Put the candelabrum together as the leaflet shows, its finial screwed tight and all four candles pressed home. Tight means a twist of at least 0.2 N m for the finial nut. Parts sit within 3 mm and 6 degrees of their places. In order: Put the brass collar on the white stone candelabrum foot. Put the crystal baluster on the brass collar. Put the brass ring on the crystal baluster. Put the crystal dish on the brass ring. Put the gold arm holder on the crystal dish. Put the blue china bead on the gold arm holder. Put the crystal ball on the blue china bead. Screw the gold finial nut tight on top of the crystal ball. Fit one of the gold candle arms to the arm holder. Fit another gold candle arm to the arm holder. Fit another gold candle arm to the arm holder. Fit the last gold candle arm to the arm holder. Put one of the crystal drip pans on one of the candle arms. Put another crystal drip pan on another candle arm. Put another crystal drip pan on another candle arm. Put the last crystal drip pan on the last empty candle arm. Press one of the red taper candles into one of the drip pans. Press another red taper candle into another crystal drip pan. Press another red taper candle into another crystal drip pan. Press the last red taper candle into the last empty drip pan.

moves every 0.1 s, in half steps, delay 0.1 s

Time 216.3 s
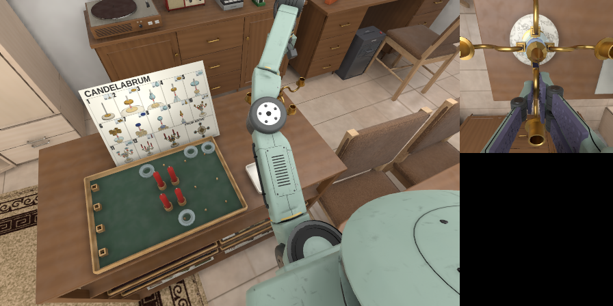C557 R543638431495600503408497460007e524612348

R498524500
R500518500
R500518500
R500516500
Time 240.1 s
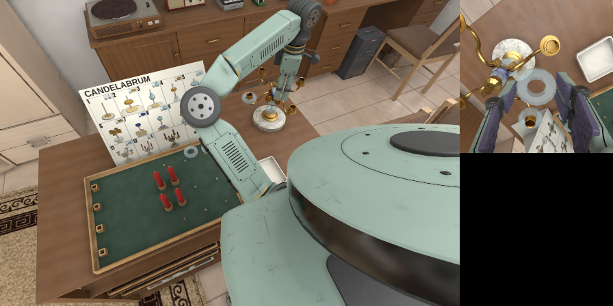C557 R552630405498600498486498401054e489599350

R584488576
R573496586502502500500
R564504590
R556518582502500500500
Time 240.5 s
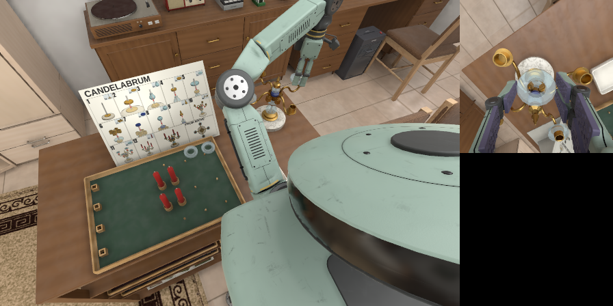C557 R568629422497600498485497401054e510600363

R543530565
R525532542
R508530520
R499526506
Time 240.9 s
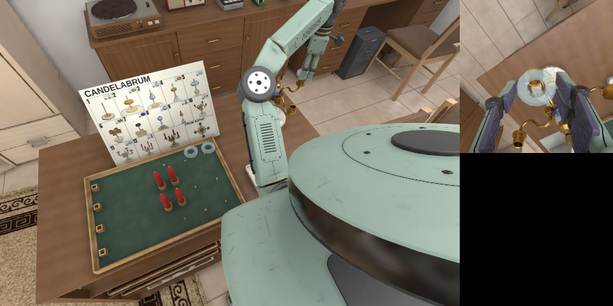C557 R575635431497600499486498401054e519603368

R498524502
R498518502
R498516500
R498510500
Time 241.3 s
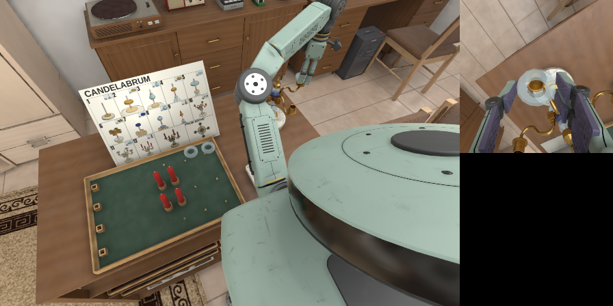C557 R574639431497600499486499401054e517605369

hold
hold
hold
R500494500
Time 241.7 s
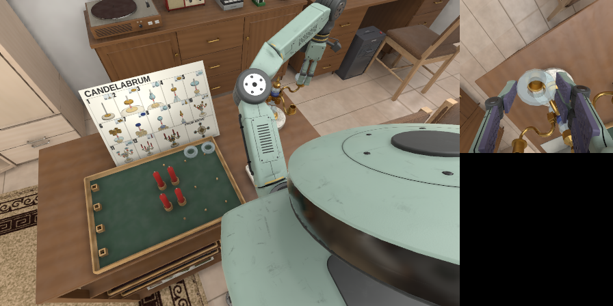C557 R574639431498600499486499401054e517605369

R500484500
R500484500
hold
hold
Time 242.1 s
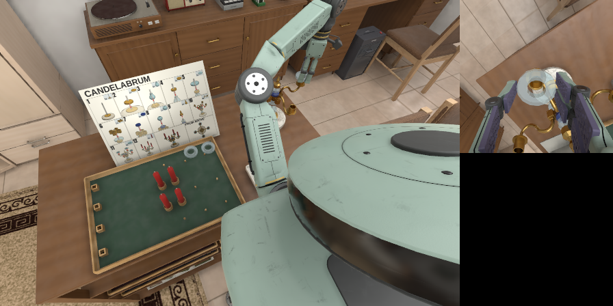C557 R574637431497600499486499401054e518604369

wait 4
R502500502
hold
hold
hold
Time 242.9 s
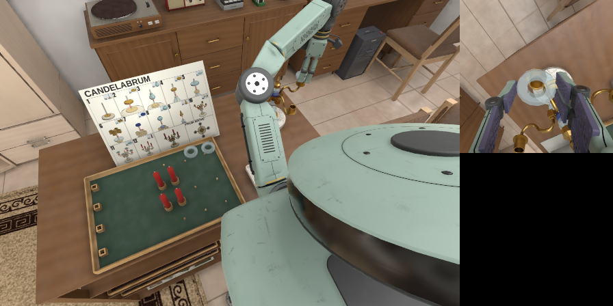C557 R574637431497600499486499401054e518604369

R500504498500500502500
R502508498
R502512498500500502500
R502512500
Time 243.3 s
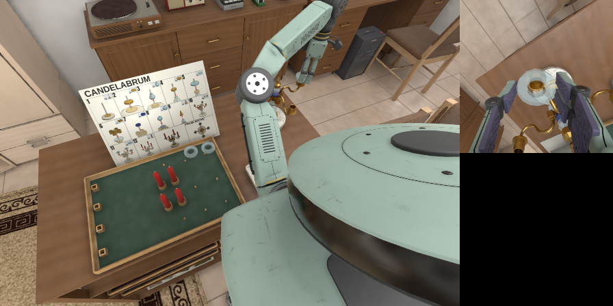C557 R575638431496600499486498401054e519605369

R500508500
R500504500
hold
hold
R500510500
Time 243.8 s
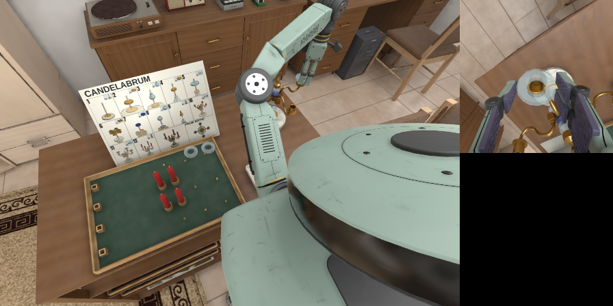C557 R575639431496600499486498401054e518605369

R498518500
R498522500
R500518500
R500510500
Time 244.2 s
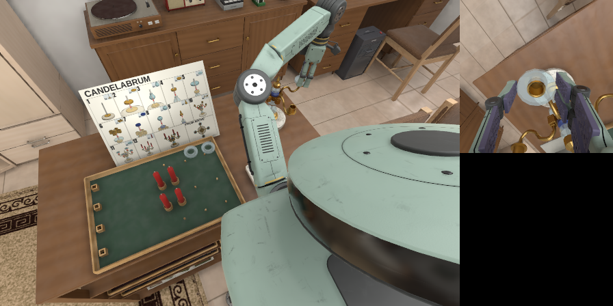C557 R575643431496600499486498401054e517607369

R500504500500500500515
R498502500500500500514
hold
hold
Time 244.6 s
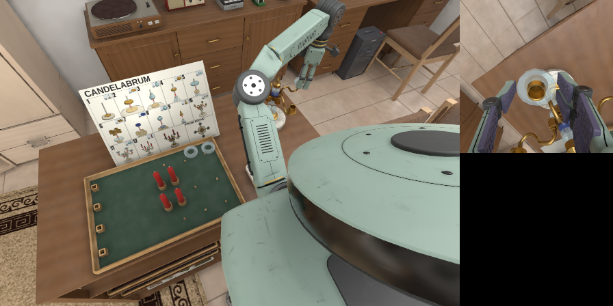C557 R574644431496600499486498401065e516607369

hold
hold
R500476500
R498454498
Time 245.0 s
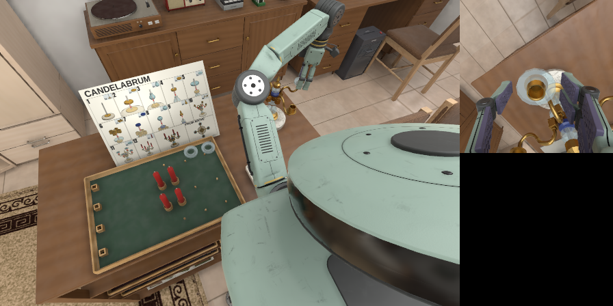C557 R574643431496600499486498401068e517606369

R489444483500504500500
R475452466500506500500
R455464443500508500500
R443476424500512500500
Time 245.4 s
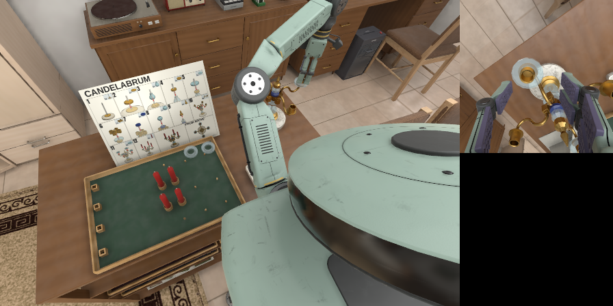C557 R570632425496600499482498402068e512601365

R435486414500514500500
R435494414498516498503
R435500416498516498503
R430506419498518500503
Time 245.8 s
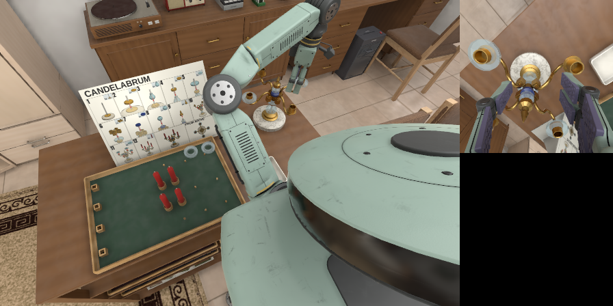C557 R557631407497600501471500404071e492600353

R423510424498518500494
R417516430496520499500
R411522439496520499500
R409528447498520500496
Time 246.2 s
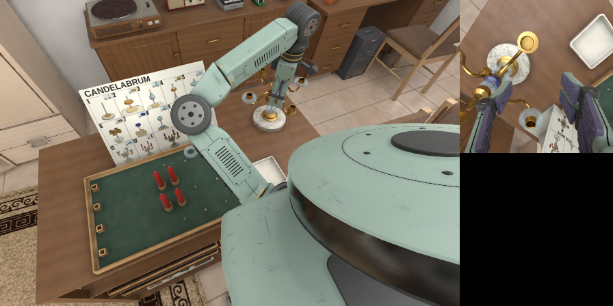C557 R540634393498600501459500409065e476605340

R404532454498522500500e429546431
R403534464498522500500e440526417
R402538472498522500500e451510407
R401542476498520500500e457512408
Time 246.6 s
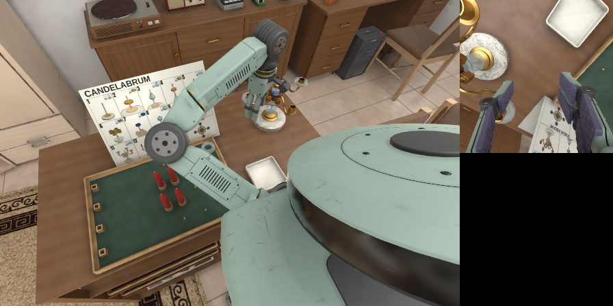C557 R521641384498600501445500416064e463612323

R402542480498520500500e464516414
R399544484498520500503e471518420
R401542484498520500500e478512423
R401544484500520500496e481514426
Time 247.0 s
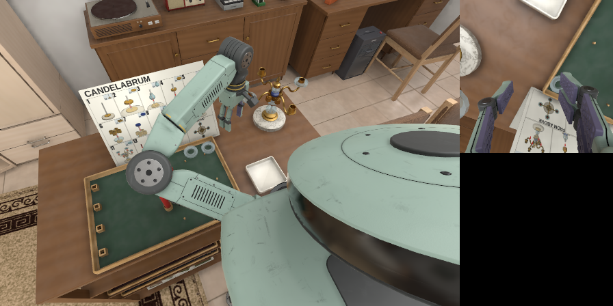C557 R500649381499600500434500425067e456615306

R401544484500518500500e484522435
R405544485500516500500e491512439
R403548485500516500500e492516443
R407548486500514502500
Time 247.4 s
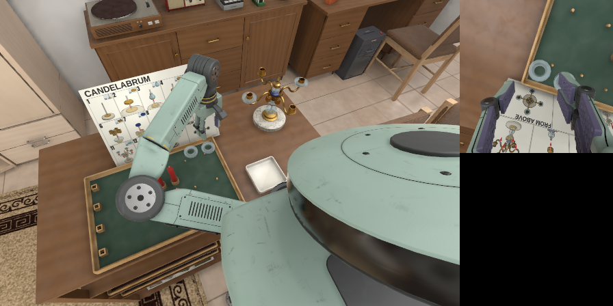C557 R480659377500600500425500434062e454619293

R415554487500512502500
R426556490500510500500e493528468
R450552493500508500500e500502471
R475540494e502494482
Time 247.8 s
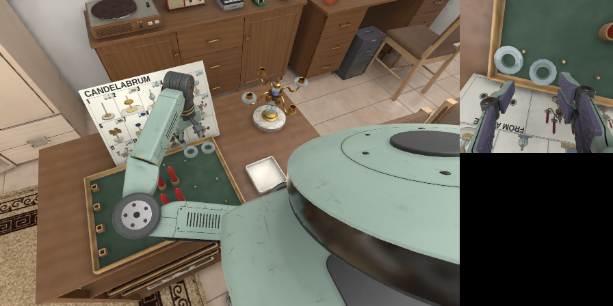C557 R465670375501600500420501440062e452624286

R492522498e502496492
R498508500
hold
hold
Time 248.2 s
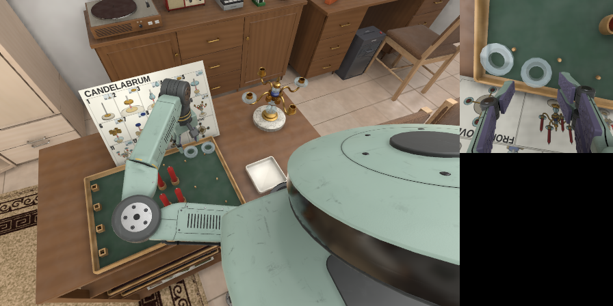C557 R464673374500600500420500440062e452624286

R500524500
R500548500
R500556500
R500546500
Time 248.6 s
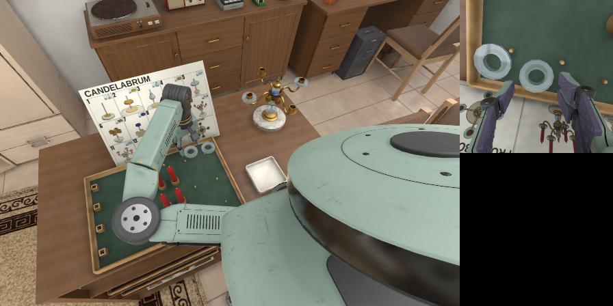C557 R464681374500600500420500440062e452627285

R500528500
R500512500
hold
hold
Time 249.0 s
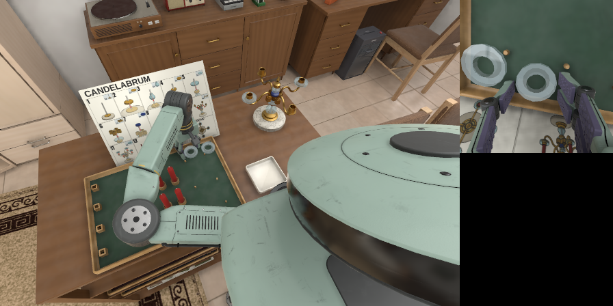C557 R464684375500600500420500440062e451629285

R500500500500500500489
hold
hold
hold
R500490500
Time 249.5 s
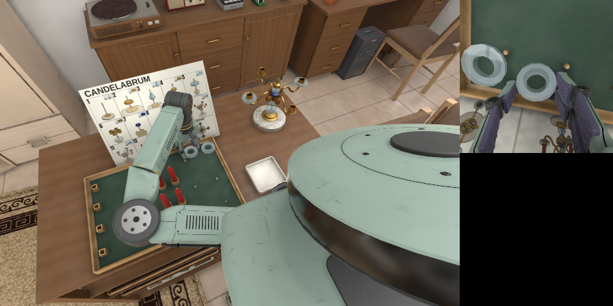C557 R464684375500600500420500440054e451629285

R500470500500500500495
R500452500
R500444500
R502454500
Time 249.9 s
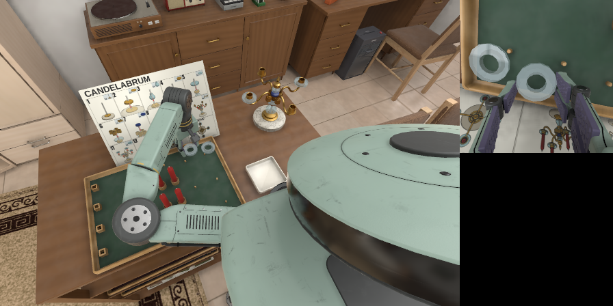C557 R464678375500600500420500440054e452625285

R500478500
R500494500
hold
hold
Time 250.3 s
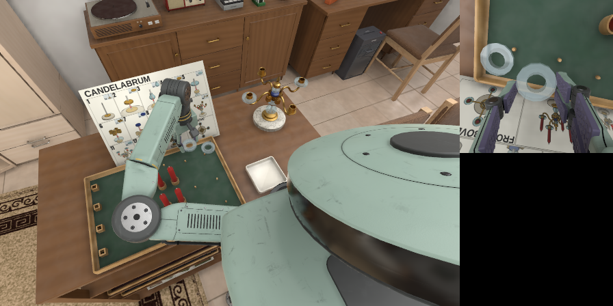C557 R464673375500600500420500440054e452624286

R500474500
R500448500
R503426503
R512420511
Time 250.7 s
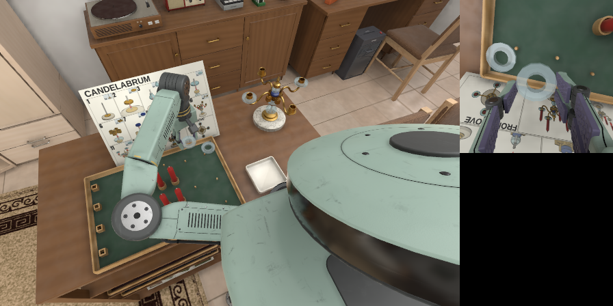C557 R464664375500600500420500440054e454620286

R532426532
R551440554
R566454570
R573462576
